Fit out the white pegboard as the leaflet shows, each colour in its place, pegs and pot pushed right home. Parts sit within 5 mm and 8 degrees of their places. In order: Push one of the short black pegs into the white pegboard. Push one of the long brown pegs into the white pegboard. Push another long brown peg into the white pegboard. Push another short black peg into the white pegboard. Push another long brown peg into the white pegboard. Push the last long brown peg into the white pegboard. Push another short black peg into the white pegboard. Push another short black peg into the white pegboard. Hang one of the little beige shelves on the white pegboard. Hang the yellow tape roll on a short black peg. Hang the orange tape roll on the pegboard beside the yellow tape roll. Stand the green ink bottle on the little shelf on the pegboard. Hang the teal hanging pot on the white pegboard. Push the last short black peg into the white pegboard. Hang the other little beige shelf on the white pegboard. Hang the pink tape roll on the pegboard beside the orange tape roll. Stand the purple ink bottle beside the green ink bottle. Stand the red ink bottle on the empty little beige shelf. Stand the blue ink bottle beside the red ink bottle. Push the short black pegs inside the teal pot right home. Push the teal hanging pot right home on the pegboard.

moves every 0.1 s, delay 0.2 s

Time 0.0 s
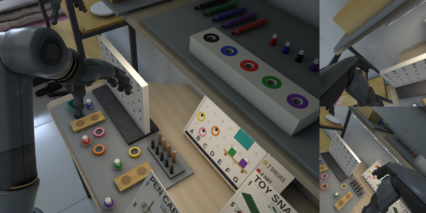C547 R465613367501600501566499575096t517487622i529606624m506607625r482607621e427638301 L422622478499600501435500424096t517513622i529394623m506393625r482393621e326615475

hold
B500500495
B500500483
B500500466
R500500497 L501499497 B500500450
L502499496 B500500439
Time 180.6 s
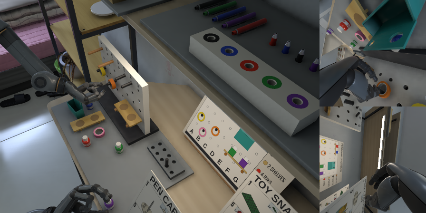C547 R462684337598500480513423562027t517525623i526569625m506568625r487540567e398643265 L441695464586500550456450575004t517469624i525441625m506456575r487460567e330626492

Lt499496500i499505500
Lt500496500i500505500
Lt500495500
L502497496t500495500
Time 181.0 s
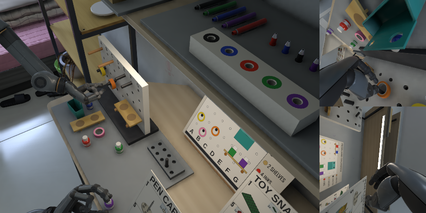C547 R462684337598500480513423562027t517525623i526569625m506568625r487540567e398643265 L441696464586500550456450575000t517465624i524447625m506456575r487460567e330626492

L506492491t500495500
L511485483t500498499i500503499
L514479475t500495498i499506498m500500499r500500499e518487492
L515474469t501492497i499509496m500500497r500500497e522483489
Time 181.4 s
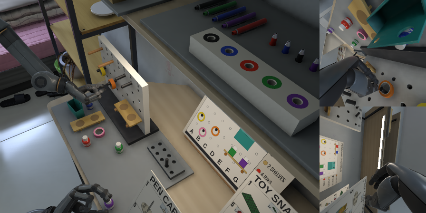C547 R462684337598500480513423562027t517525623i526569625m506568625r487540567e398643265 L443692460586500550456450575000t517461624i524449625m506456575r487460567e333625491

L516470465500499500500t502486495i499514494
L516470466m500500497r500500497
L517470465m500500497r500500497
L518473468500499500500m500500497r500500497e524482481
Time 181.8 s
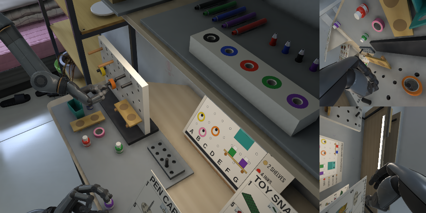C547 R462685337598500480513423562027t517525623i526569625m506568625r487540567e398643265 L450681447586500551456450574000t516459623i524451624m506456572r487460564e340619488

L519475472t503488496m500500497r500500497e523483480
L519480479m500500497r500500497e518489484
L517487491500500499500m500500497e511495490
L513494500m500500497r500499498
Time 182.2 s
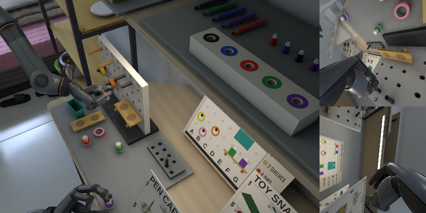C547 R462684337598500480513423562027t517525623i526569625m506568625r487540567e398643265 L459669433585500552455450574000t515459623i524451624m506456568r487460560e352611479

L509498503m500500497r500499498
L506500504500500500500m500499498
L504500503r500499499
L503499502m500499499r500499499
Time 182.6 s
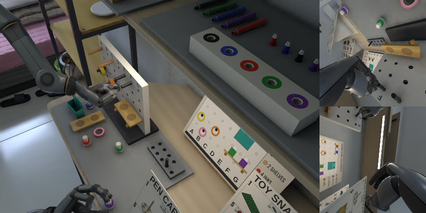C547 R462684337598500480513423562027t517525623i526569625m506568625r487540567e398643265 L463668434585499552454450574000t515459623i524451624m506456564r487459557e354611477

L503500502r500499499
hold
Lr500499500
L501500502
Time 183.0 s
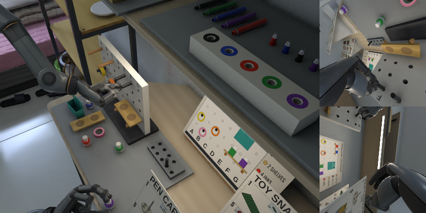C547 R461684336598500480513422562027t517525623i526569625m506568625r487540567e398643265 L464668434585499552455450574000t515459623i524451624m506455563r486458556e354611477

hold
hold
hold
Lt503492497i500508496m500500501r500501501
L501500501t502505500i501494501m500501505r500502504
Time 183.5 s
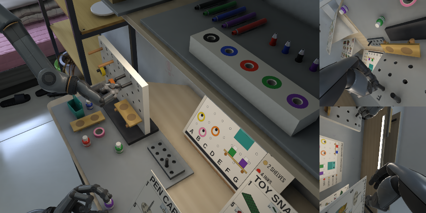C547 R461684337598500480513423562027t517525623i526569625m506568625r487540567e398643265 L464668434585499552455450574000t515459623i524451624m506455563r486457557e354611477

Lt502519501i502480502m500501509r500501505
Lt501524501i503470502m500499508r500502507
Li502472500m500500506r500501507
Lt500511500i501487499m500500504
Li500498499
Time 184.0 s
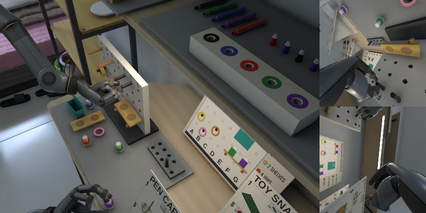C547 R462684337598500480513423562027t517525623i526569625m506568625r487540567e398643265 L464668434585499552454450574019t517477624i526429626m506455572r487459563e354611477

hold
hold
hold
L496500497
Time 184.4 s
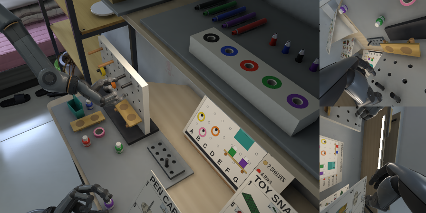C547 R462684337598500480513423562027t517525623i526569625m506568625r487540567e398643265 L464668434585499552454450574028t517484624i526423625m506456575r487460567e354611477

L489500493
L487502490497499500500
L489505489493498501500
L491510488489497501500
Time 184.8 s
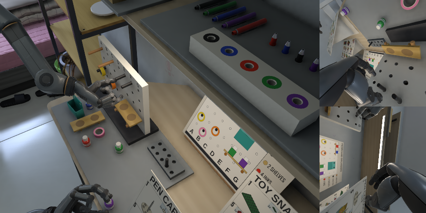C547 R462684337598500480513423562027t517525623i526569625m506568625r487540567e398643265 L460668432585500552454451574028t517485624i526423625m506456575r487460567e353611477

L493517485485497501500
L496522483483497502500e507519500
L497525481482497502500e509521498
L498527480482496502500
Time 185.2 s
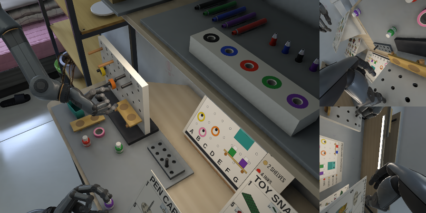C547 R462684337598500480513423562027t517525623i526569625m506568625r487540567e398643265 L457675425582514555452466581028t517485624i526423625m506456575r487460567e355617478

L499530480482496502500
L499530480482497501500
L499530481482497501500
L500531483482496502500e505531494
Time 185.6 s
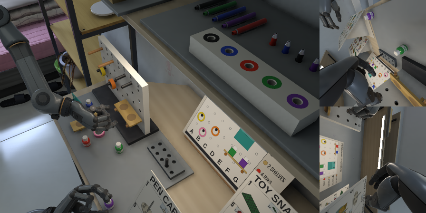C547 R462685337598500480513423562027t517525623i526569625m506568625r487540567e398643265 L457689417579531553448488584028t517485624i526423625m506456575r487460567e359630476

L501529485482496502500
L502526487483497502500
L502524490485498502500
L502520495488498501500
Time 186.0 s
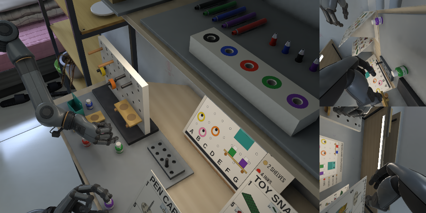C547 R462685337598500480513423562027t517525623i526569625m506568625r487540567e398643265 L457702410574547547443508581028t517485624i526423625m506456575r487460567e360644474

L502517497491498500500
L501511499495499500500
L500505500
L500501500
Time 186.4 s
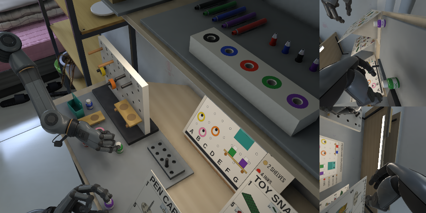C547 R462685337598500480513423562027t517525623i526569625m506568625r487540567e398643265 L458709408572554543440519578028t517485624i526423625m506456575r487460567e359652473

hold
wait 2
L502507501e502503497
L505515502e502507495
L505519503e502511494
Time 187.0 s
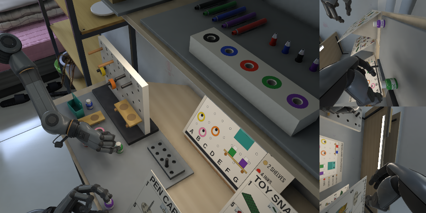C547 R462684337598500480513423562027t517525623i526569625m506568625r487540567e398643265 L458710408572555542440519578028t517485624i526423625m506456575r487460567e358653472

L504520503e500511495
L503519502
L502515502
L501508501
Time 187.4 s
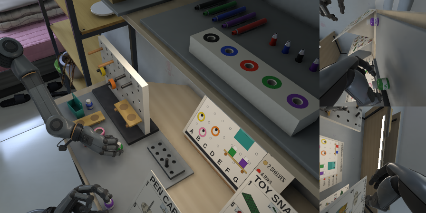C547 R462685337598500480513423562027t517525623i526569625m506568625r487540567e398643265 L460718409572555542440519578028t517485624i526423625m506456575r487460567e359657471

L500502500
hold
hold
hold
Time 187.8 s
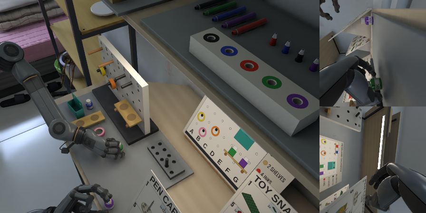C547 R462685337598500480513423562027t517525623i526569625m506568625r487540567e398643265 L460722409572555542440519578028t517485624i526423625m506456575r487460567e359660469

hold
hold
L500499501
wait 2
L500500500
hold
Lt500493500i500505500
hold
Li500505500
Lt500495500i500505500
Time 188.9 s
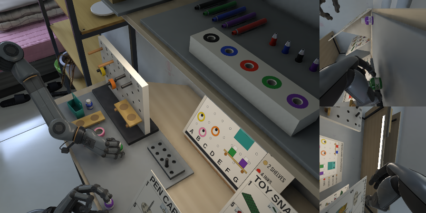C547 R462685337598500480513423562027t517525623i526569625m506568625r487540567e398643265 L460721410572555542440519578024t517482624i526425625m506456575r487460567e359660469

Lt500495500i500505500
Li500505500
Lt500495500i500506500
Lt500499499i500502499
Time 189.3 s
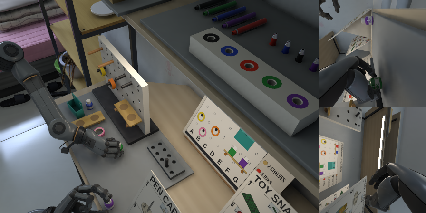C547 R462685337598500480513423562027t517525623i526569625m506568625r487540567e398643265 L460721410572555542440519578014t517475624i525432625m506456575r487460567e359660469

Lt500494498i499506498m500500499r500500499
Lt501489497i499510497m500500497r500500497
Lt501486497i499513497
Lt502487497m500500497r500500497
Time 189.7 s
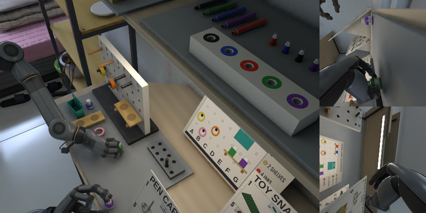C547 R462685337598500480513423562027t517525623i526569625m506568625r487540567e398643265 L460722410572555542440519578013t516474623i525433625m506456574r487459566e359660469

L500494501i499513496m500500497r500500497
L501484503m500500497r500500497
L502473511500500499500m500500497r500500497
L501466523501500499500e493474518
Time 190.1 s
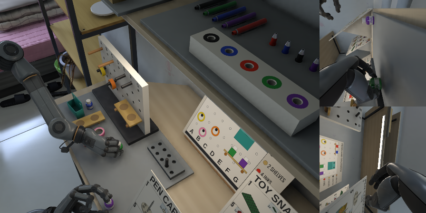C547 R462685337598500480513423562027t517525623i526569625m506568625r487540567e398643265 L461718410572555542440519578012t516473623i525434625m506456570r487459562e358658471

L497462531501500499500t503487497m500500497r500499497e487468523
L491461534500500499500e478471526
L488462536500500499500e474472525
L490465538501500499500m500500497r500499498e473473522
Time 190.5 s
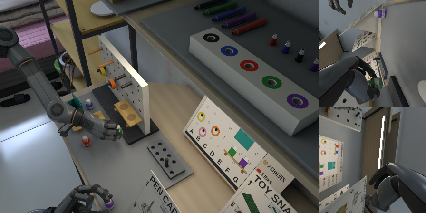C547 R462685337598500480513423562027t517525623i526569625m506568625r487540567e398643265 L460705420573553543441519578012t516473623i525434625m506456567r487459559e355649477

L497473536501500499500e477480516
L505484533501500499500e485491509
L511496527e492501504
L513507519e501508499
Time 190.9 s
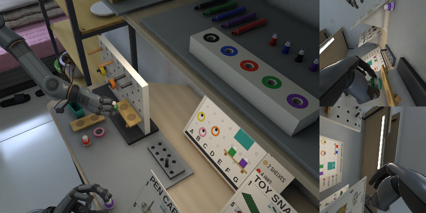C547 R461684337598500480513423562027t517525623i526569625m506568625r487540567e398643265 L457691436574552543441519579012t516473623i525434625m506456564r487458557e344638487

L510509511
L505504504
hold
hold
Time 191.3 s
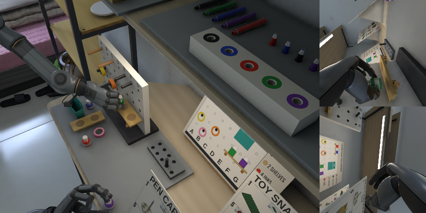C547 R462685337598500480513423562027t517525623i526569625m506568625r487540567e398643265 L462693443574551543441519579012t516473623i525434625m506456564r486458557e342640487

hold
hold
L503503502499500499500t504487497m500499499r500499500
L505506503497500498500
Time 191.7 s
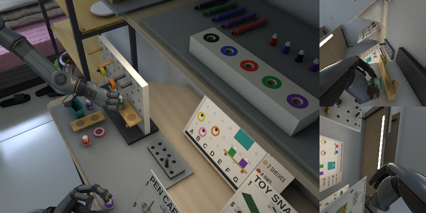C547 R462684337598500480513423562027t517525623i526569625m506568625r487540567e398643265 L462693443574551543441519579012t516473623i525434625m506456564r486458557e343640487

L505507504497500498500
L504507504498500498500
L502506503498500499500
L500505501
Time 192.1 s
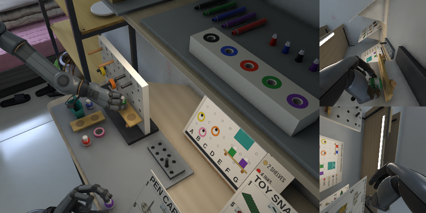C547 R462684337598500480513423562027t517525623i526569625m506568625r487540567e398643265 L464696445576551541442524578013t517474623i525434625m506455563r486457557e342647487

L500502500
hold
hold
hold
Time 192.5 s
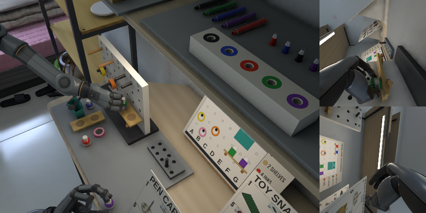C547 R462684337598500480513423562027t517525623i526569625m506568625r487540567e398643265 L464697445576551541442524577012t517474623i525434625m506455563r486457557e342648486

hold
Lt502493499i500506499
Lt501500500i500501500
Lt500501500i500499500
Lt500502500i500499500
Lt500502500i500498500
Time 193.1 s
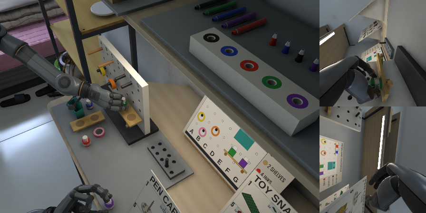C547 R462684337598500480513423562027t517525623i526569625m506568625r487540567e398643265 L464697445576551541442524577014t516475624i525433625m506455563r486457557e342648486

Lt500503500i500498500
Lt501507500i501493500m500501504r500502504
Lm500502507r500503506
Lm500501508r500502507
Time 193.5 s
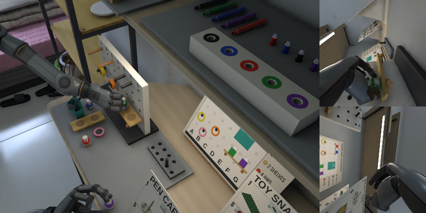C547 R462685337598500480513423562027t517525623i526569625m506568625r487540567e398643265 L464697445576551541442524577019t516478624i526429625m506455564r486457557e342648486

Lm500500507r500501506
Lm500500505r500500504
hold
L498497498m500500502r500500501
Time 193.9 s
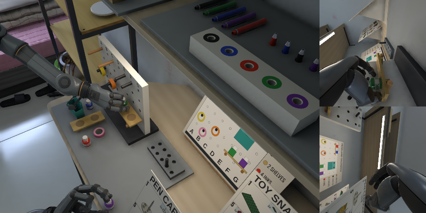C547 R462685337598500480513423562027t517525623i526569625m506568625r487540567e398643265 L464697445576551541442524577025t517483624i526425625m506456573r487460565e342648486

L494494496r500500501
L490491494
L486488492
L486486492
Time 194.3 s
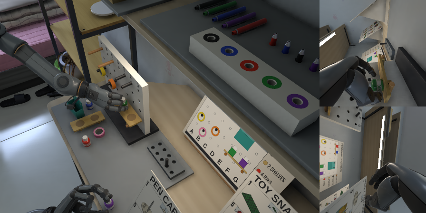C547 R462685337598500480513423562027t517525623i526569625m506568625r487540567e398643265 L463696444576551541442524577026t517483624i526425625m506456575r487460566e341647487

L489489494
L493493496
L497498498
hold
